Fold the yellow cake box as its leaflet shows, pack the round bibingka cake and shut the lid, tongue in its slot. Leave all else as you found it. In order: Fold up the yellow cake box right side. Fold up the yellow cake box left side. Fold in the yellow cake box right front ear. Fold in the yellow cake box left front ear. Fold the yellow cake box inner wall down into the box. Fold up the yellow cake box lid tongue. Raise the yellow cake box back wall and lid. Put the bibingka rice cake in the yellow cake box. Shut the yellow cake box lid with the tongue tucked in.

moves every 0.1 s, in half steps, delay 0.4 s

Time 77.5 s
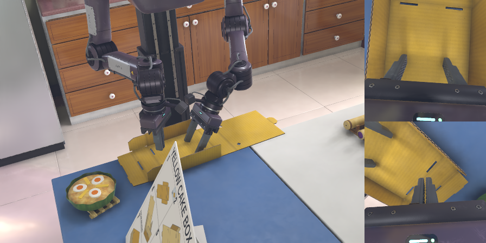C531 R466679503500600500461500408000e420631578 L489692521454586479459500591070e534631612

R494498466500534500500
R495498467500534500500
R495498467497532500500
R494498468497534500500
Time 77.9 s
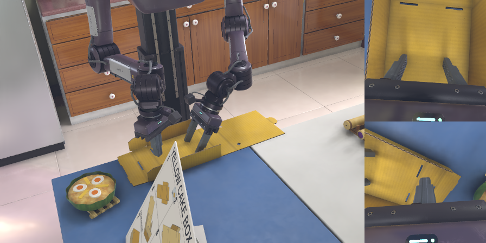C531 R465679496499600500439500421000e423631572 L489692521454586479459500591070e534631612

R494498468500534500500
R494498466500534500500
R495506473500528500500
R497522487500514500500
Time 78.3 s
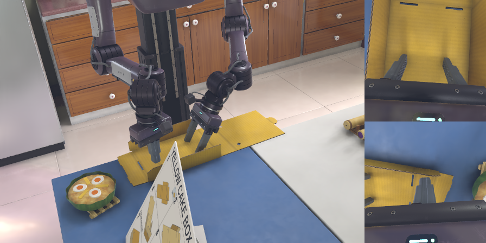C531 R464679488500600500421500439000e426630566 L489692521454586479459500591070e534631612

R499534498
R500538503
R500538503
R500540503
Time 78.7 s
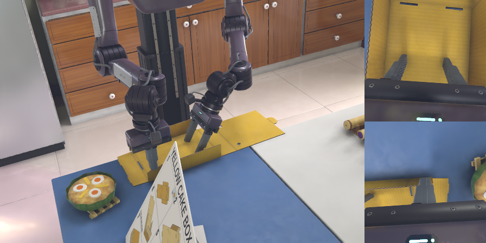C531 R462680481500600500409500459000e430629560 L489692521454586479459500591070e534631612

R500532503
R501516502
hold
hold
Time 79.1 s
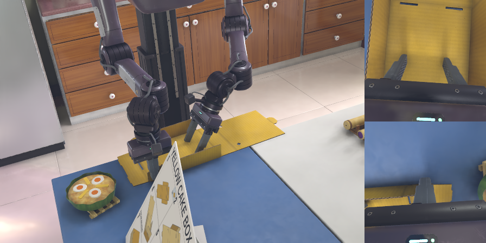C531 R462689481500600501409500459000e435629562 L489692521454586479459500591070e534631612

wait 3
R498498501
hold
hold
R499498511
R496498520
R491498521
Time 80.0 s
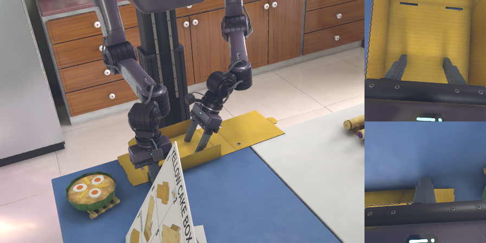C531 R462692481500600500409500459000e438629563 L489692521454586479459500591070e534631612

R491498521
R491498523
R492498528
R495500531
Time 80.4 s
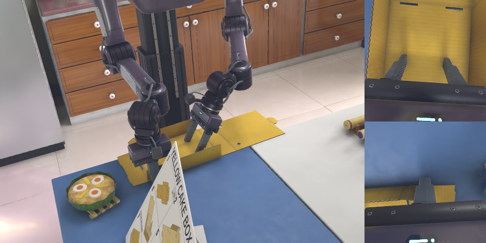C531 R461692484500600500409500459000e436630565 L489692521454586479459500591070e534631612

R499502535
R508502540
R517504544
R525508542
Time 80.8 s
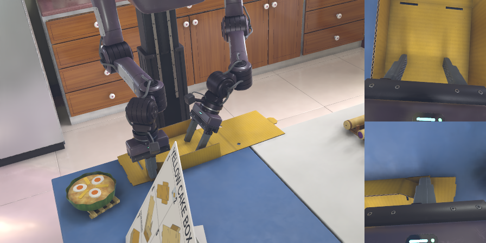C531 R460691488500600500409500459000e433631569 L489692521454586479460500592070e534631612

R534510542
R537510540 L496514498
R496496495 L503500500500500500500
R484494482
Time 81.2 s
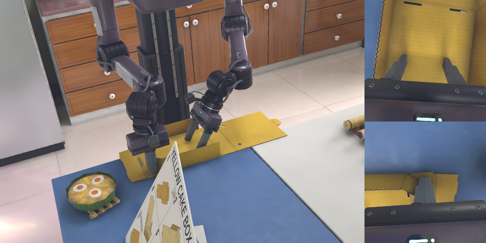C531 R460690494499600499409499459000e430631574 L489692522454587480460500592070e534631612

hold
hold
hold
R500498503498500501500
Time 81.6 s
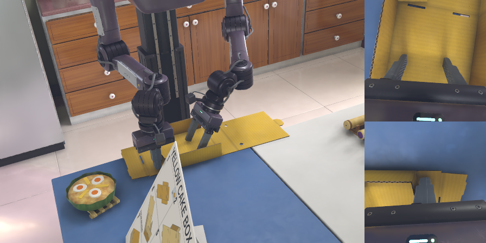C531 R462691497500600500409500459000e430632576 L490692521454587480460500592070e534631612

hold
R494498500
R482500497
R472500492
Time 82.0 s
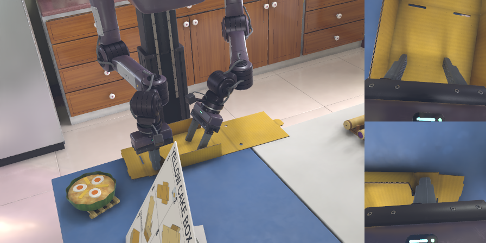C531 R462691497500600500409500459000e430632575 L490692521454587480460500592070e534631612

R474498488
R476498484
R476498481
R469498492
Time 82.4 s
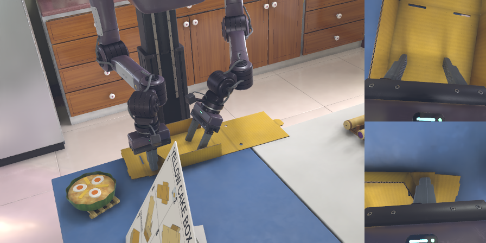C531 R459691496499600500409499459000e429632576 L490692521454587480460500592070e534631612

R456498522
R443498547
R438498554
R438498554
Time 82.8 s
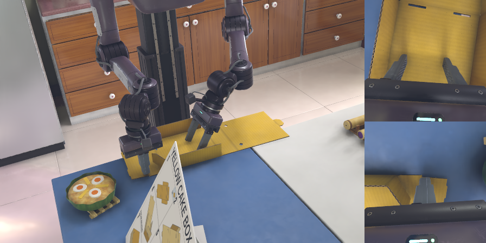C531 R454691492499600500409499459000e429631574 L490692521454587480460500592070e534631612

R439500552
R442500555
R446500565
R455500570
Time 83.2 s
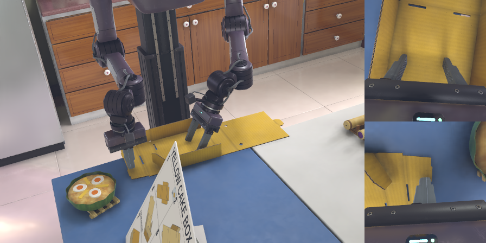C531 R441691501500600500409499459000e425632584 L490692521454587480460500592070e534631612

R476500561
R505500546
R533500532
R541500520
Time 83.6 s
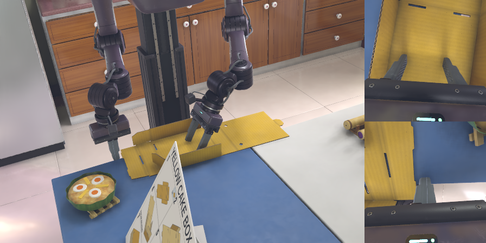C531 R429691514500600500409500459000e424629599 L490692521454587480460500592070e534631612

R522500510
hold
hold
hold
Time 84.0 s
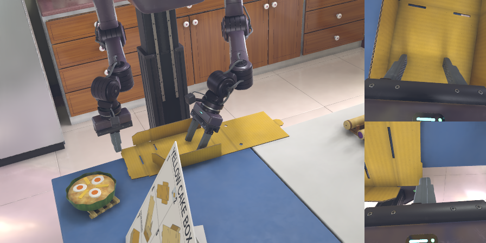C531 R431691523499600500409499459000e424626608 L490692521454587480460500592070e534631612

hold
Re504496510
hold
Re503494513
hold
Re506496510
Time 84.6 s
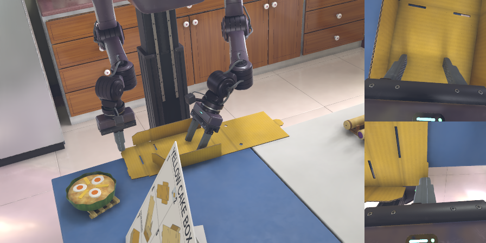C531 R433691524499600500409499459000e423626609 L490692521454587480460500592070e534631612

hold
hold
hold
hold
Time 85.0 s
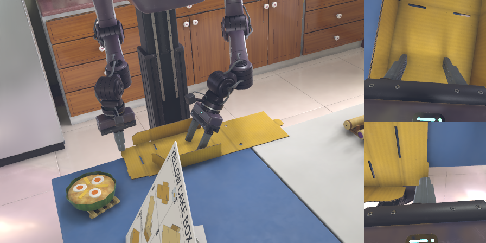C531 R433691524499600500409499459000e423625611 L490692521454587480460500592070e534631612

Re510502499
Re512504495
R501500504499502498500e511502498
R504500520492506497500e504490523 L500502503
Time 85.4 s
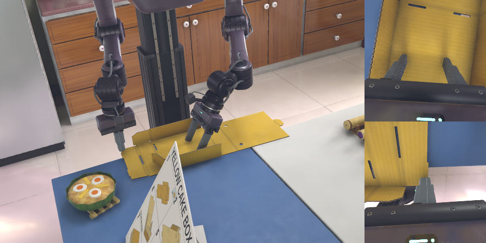C531 R433691524499600500409499459000e423624612 L490692521454587480460500592070e534631612

R507500536485510495500e488474550 L500504503
R505500543482512492500 L500508503
R510502555481514487500
R520502551483510486500 L500512503
R525500526484502490500 L500514503
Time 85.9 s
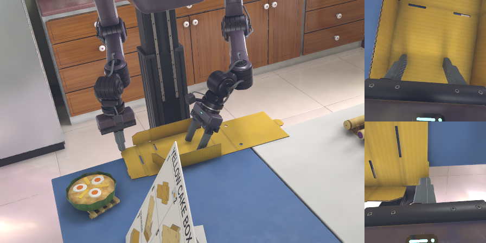C531 R433691524501600499408500460000e425623615 L490692521454587480460500592070e534631612

R528502511485500495500
R525504510488500495500
R514502507492500497500
hold
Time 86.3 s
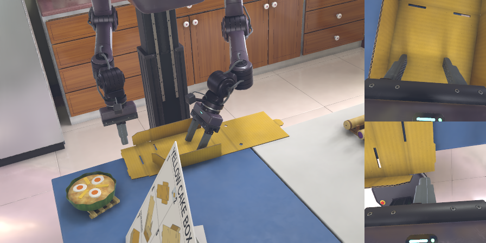C531 R435691533505599485405500468000e416615626 L490692521454587480460500592070e535631612

hold
R502498499
R502500493
R504500486
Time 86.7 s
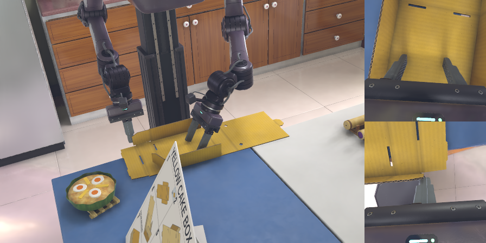C531 R440692535508597476405500468000e407610629 L490692521454586480460500592070e535631612

R507500483
R510498481
R513500478
R517500477
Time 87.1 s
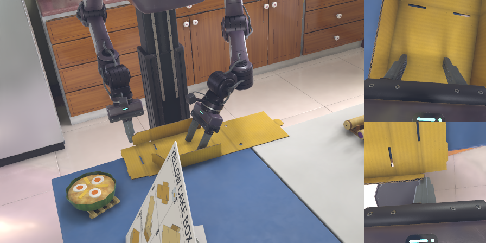C531 R440692534509597476405500468000e407611628 L490692521454586480460500592070e534631612

R520500480
R521500482
R524500485503500500500
R524500488510500502500
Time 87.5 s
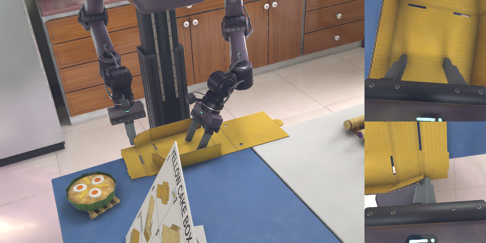C531 R442692530509597476405500468000e408614625 L490692521454586480460500592070e534631612

R523500490515500505500
R522498492518500506500
R512498495512500505500
hold
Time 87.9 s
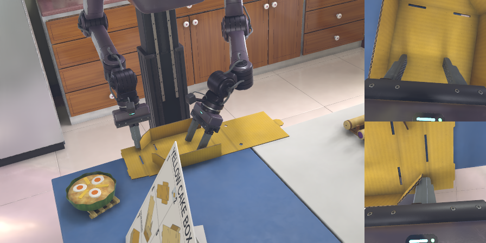C531 R447692526508597477405500468000e408618620 L490692521454586480460500592070e534631612

R501500502
hold
hold
hold
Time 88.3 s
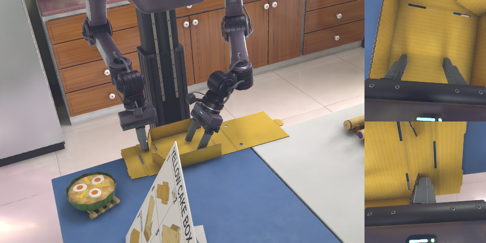C531 R451692524504599487405500468000e412623612 L490692521454586480460500592070e534631612

R508500501507500502500
R517500501514500504500
R523500502517500504500
R521500503515500505500
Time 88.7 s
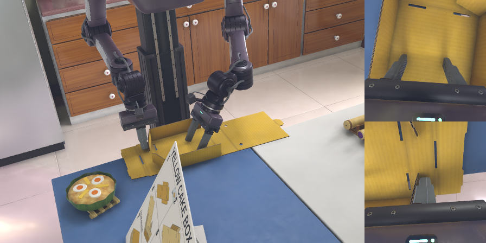C531 R451692524504599488405500468000e411623612 L490692521454586480460500592070e534631612

R518498503511500504500
R514498501
R513500502
R511500504
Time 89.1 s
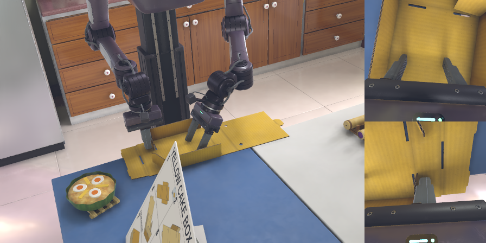C531 R455692525502600497405501468000e415625608 L490692521454586480460500592070e534631612

hold
hold
hold
R505500503
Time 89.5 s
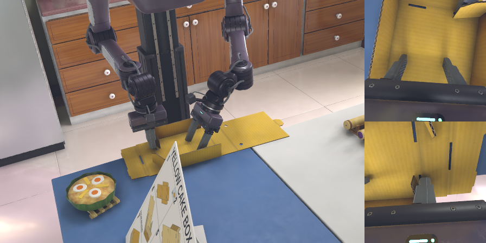C531 R457692525500600501405501468000e416627604 L490692521454586480460500592070e534631612

R511500506
R511498506
R511498506
R510500505
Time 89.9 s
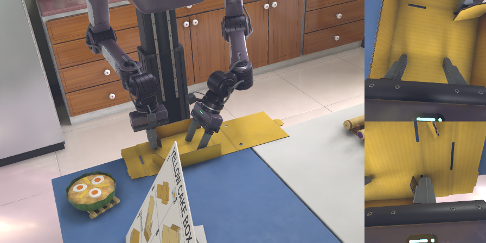C531 R458692525500600501405501468000e416627604 L490692521454586480460500592070e534631612

R508500506
hold
hold
hold
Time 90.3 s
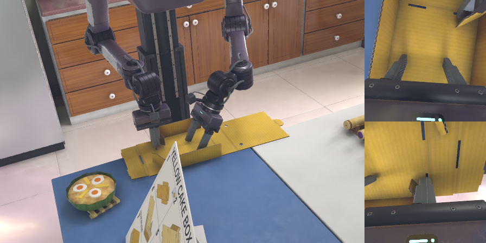C531 R461692527500600501405501468000e415627604 L490692521454586480460500592070e534631612

R492500494
R484500487
R480500486
R477500486500498500500
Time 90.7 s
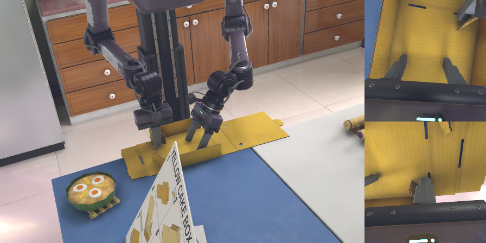C531 R461692527500600501405501468000e414627603 L490692521454586480460500592070e534631612

R474500491500488500500
R471500491498480501500
R474500467
R482500436500496500500
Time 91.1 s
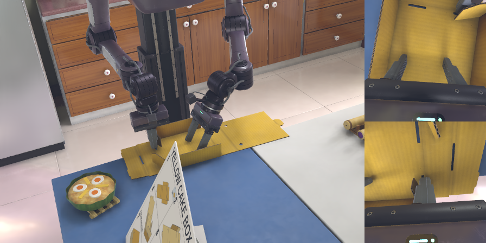C531 R459692525500600501405501468000e416627604 L490692521454586480460500592070e534631612

R496500422
R510500423
R519500431
R523500441
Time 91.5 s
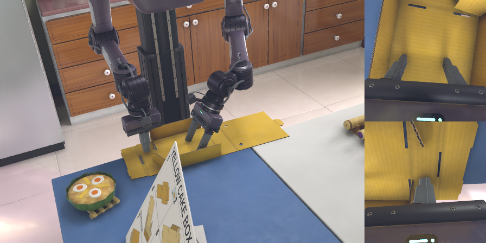C531 R453692521500600500409500459000e418628603 L490692521454586480460500592070e535631612

R515498466
hold
R500500500
hold
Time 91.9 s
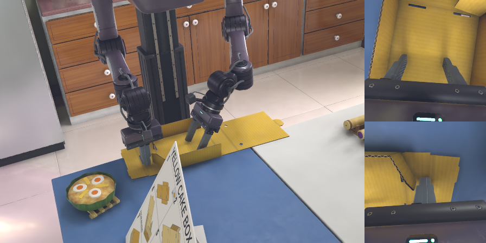C531 R455692503500600501409501459000e426631589 L490692521454586480460500592070e534631612

R501500502499502498500
R508500506499510498500
R515500508500518500500
R518498511500514500500
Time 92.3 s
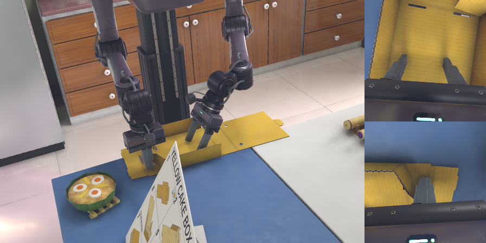C531 R456692500500600501409500459000e427632584 L490692521454586480460500592070e534631612

R517498514
R519498513
R520500511
R516500510
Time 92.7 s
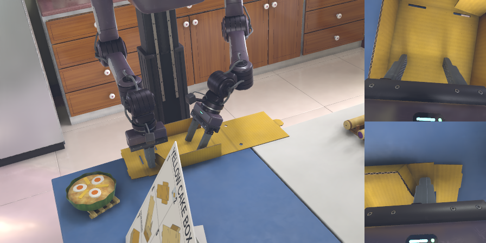C531 R458692501501600500406501465000e427632585 L490692521454586480460500592070e534631612

R513500509
R512500508
R511500506
hold
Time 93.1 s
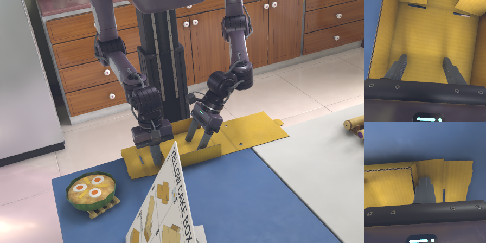C531 R463692503501600500405501468000e426632586 L490692521454586480460500592070e534631612

hold
hold
R507498502
R511498504
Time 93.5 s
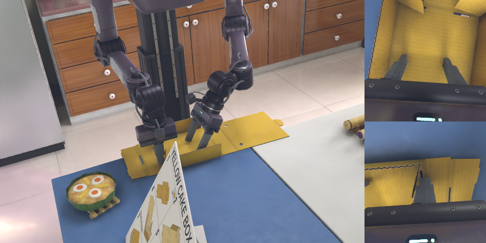C531 R465692505501600500405501468000e426632586 L490692521454586480460500592070e534631612

R513500502
R513500502
R513498500
R510498499
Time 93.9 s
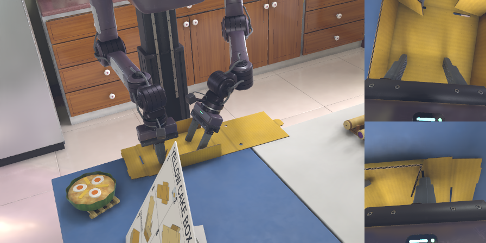C531 R466692505501600500405501467000e426632586 L490692521454586480460500592070e534631612

R507500499
hold
hold
hold
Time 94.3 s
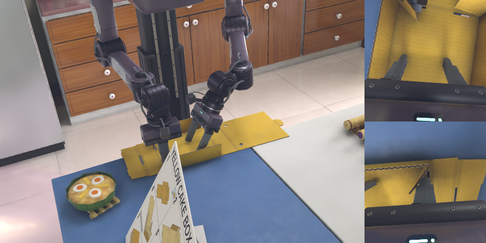C531 R469692505501600500405501468000e426632585 L490692521454586480460500592070e534631612

R489500502
R477500504
R473500502
R472500498
